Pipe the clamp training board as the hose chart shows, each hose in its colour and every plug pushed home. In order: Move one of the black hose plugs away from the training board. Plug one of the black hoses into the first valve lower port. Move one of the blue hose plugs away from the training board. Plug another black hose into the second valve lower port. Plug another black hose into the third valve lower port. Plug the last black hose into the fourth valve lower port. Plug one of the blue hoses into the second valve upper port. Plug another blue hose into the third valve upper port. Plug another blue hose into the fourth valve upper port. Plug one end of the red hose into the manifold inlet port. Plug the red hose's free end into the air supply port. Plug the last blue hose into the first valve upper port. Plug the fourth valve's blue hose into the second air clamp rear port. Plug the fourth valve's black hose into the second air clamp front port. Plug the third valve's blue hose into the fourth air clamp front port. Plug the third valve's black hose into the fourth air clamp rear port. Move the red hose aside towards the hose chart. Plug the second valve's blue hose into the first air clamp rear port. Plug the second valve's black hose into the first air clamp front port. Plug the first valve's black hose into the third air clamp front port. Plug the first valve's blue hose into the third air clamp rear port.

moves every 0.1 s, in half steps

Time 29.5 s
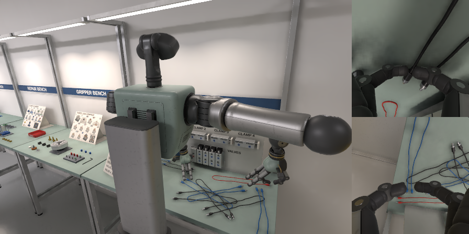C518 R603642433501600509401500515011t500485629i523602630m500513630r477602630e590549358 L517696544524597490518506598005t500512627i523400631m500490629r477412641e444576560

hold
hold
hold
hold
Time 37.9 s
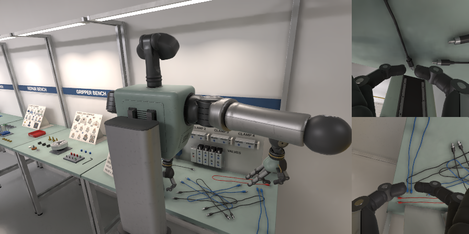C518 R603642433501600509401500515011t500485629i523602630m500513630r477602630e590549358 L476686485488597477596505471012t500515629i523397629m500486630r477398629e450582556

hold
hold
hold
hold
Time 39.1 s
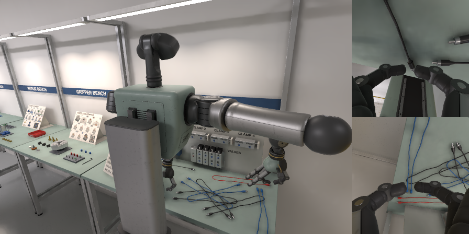C518 R603642433501600509401500515011t500485629i523602630m500513630r477602630e590549358 L476686485488597477596505471012t500515629i523397629m500486630r477398629e450582556

hold
hold
hold
hold
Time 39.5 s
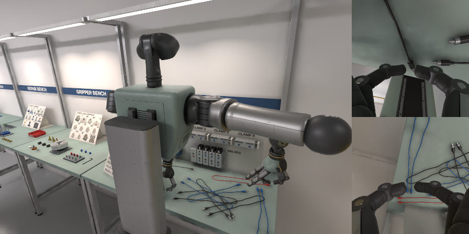C518 R603642433501600509401500515011t500485629i523602630m500513630r477602630e590549358 L476686485488597477596505471012t500515629i523397629m500486630r477398629e450582556

hold
hold
hold
hold
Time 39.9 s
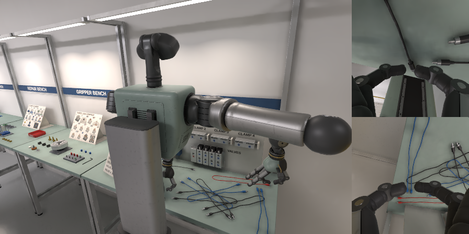C518 R603642433501600509401500515011t500485629i523602630m500513630r477602630e590549358 L476686485488597477596505471012t500515629i523397629m500486630r477398629e450582556

hold
hold
hold
hold
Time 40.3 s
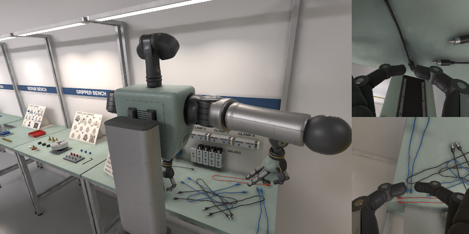C518 R603642433501600509401500515011t500485629i523602630m500513630r477602630e590549358 L476686485488597477596505471012t500515629i523397629m500486630r477398629e450582556

hold
hold
hold
hold
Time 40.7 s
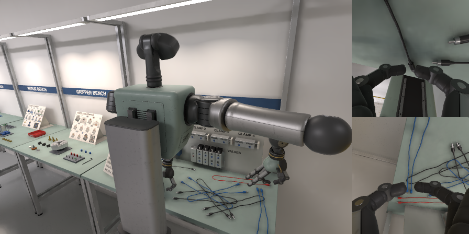C518 R603642433501600509401500515011t500485629i523602630m500513630r477602630e590549358 L476686485488597477596505471012t500515629i523397629m500486630r477398629e450582556

hold
hold
hold
hold
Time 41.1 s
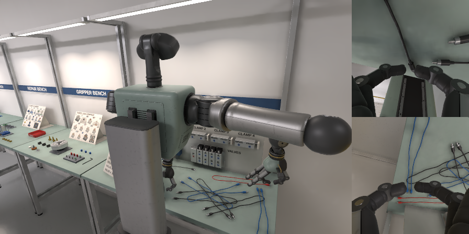C518 R603642433501600509401500515011t500485629i523602630m500513630r477602630e590549358 L476686485488597477596505471012t500515629i523397629m500486630r477398629e450582556

hold
hold
hold
hold
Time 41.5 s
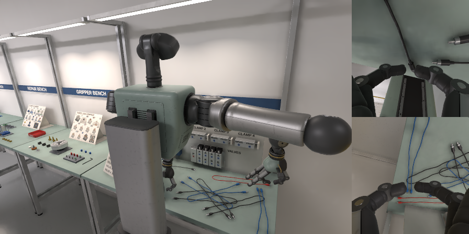C518 R603642433501600509401500515011t500485629i523602630m500513630r477602630e590549358 L476686485488597477596505471012t500515629i523397629m500486630r477398629e450582556

hold
hold
hold
hold
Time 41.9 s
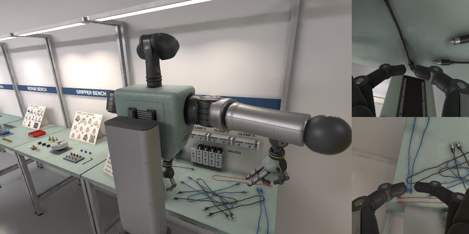C518 R603642433501600509401500515011t500485629i523602630m500513630r477602630e590549358 L476686485488597477596505471012t500515629i523397629m500486630r477398629e450582556

hold
hold
hold
hold
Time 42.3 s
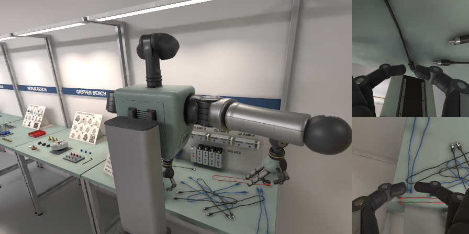C518 R603642433501600509401500515011t500485629i523602630m500513630r477602630e590549358 L476686485488597477596505471012t500515629i523397629m500486630r477398629e450582556

hold
hold
hold
hold
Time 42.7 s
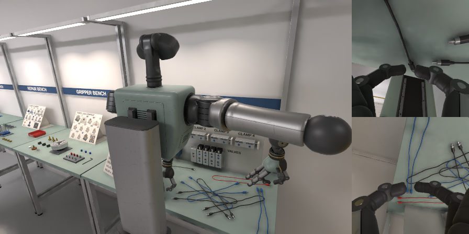C518 R603642433501600509401500515011t500485629i523602630m500513630r477602630e590549358 L476686485488597477596505471012t500515629i523397629m500486630r477398629e450582556

hold
hold
hold
hold
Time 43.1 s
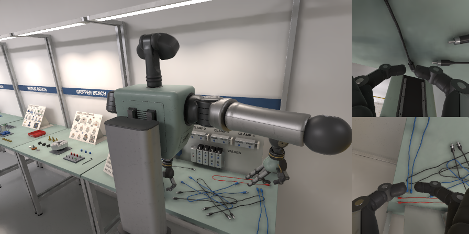C518 R603642433501600509401500515011t500485629i523602630m500513630r477602630e590549358 L476686485488597477596505471012t500515629i523397629m500486630r477398629e450582556

hold
hold
hold
hold
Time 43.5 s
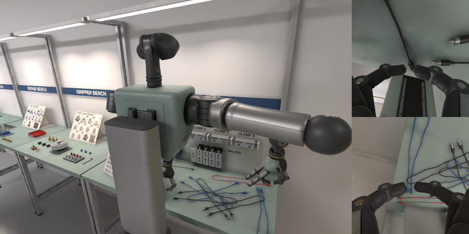C518 R603642433501600509401500515011t500485629i523602630m500513630r477602630e590549358 L476686485488597477596505471012t500515629i523397629m500486630r477398629e450582556

hold
hold
hold
hold
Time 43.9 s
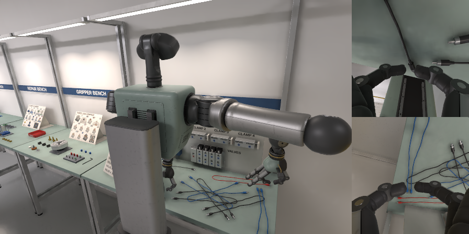C518 R603642433501600509401500515011t500485629i523602630m500513630r477602630e590549358 L476686485488597477596505471012t500515629i523397629m500486630r477398629e450582556

hold
hold
hold
hold
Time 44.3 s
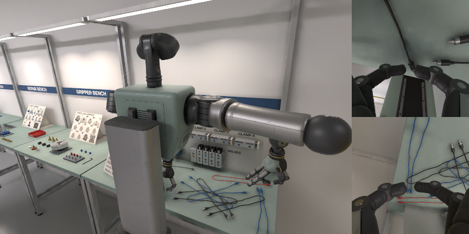C518 R603642433501600509401500515011t500485629i523602630m500513630r477602630e590549358 L476686485488597477596505471012t500515629i523397629m500486630r477398629e450582556

hold
hold
hold
hold
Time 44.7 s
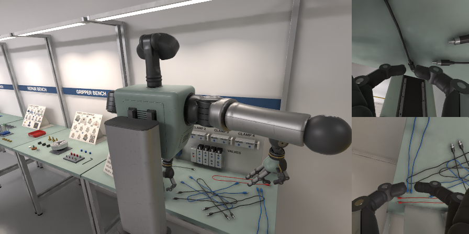C518 R603642433501600509401500515011t500485629i523602630m500513630r477602630e590549358 L476686485488597477596505471012t500515629i523397629m500486630r477398629e450582556

hold
hold
hold
hold
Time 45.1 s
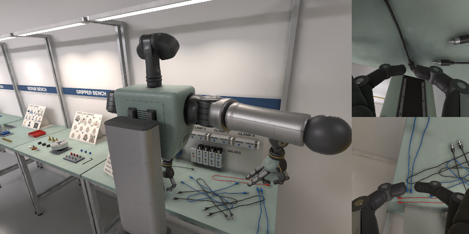C518 R603642433501600509401500515011t500485629i523602630m500513630r477602630e590549358 L476686485488597477596505471012t500515629i523397629m500486630r477398629e450582556

hold
hold
hold
hold
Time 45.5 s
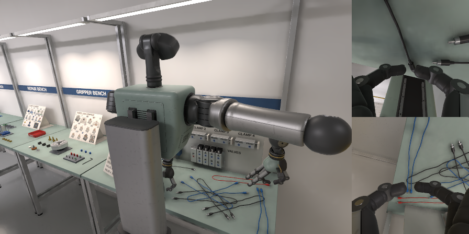C518 R603642433501600509401500515011t500485629i523602630m500513630r477602630e590549358 L476686485488597477596505471012t500515629i523397629m500486630r477398629e450582556

hold
hold
hold
hold
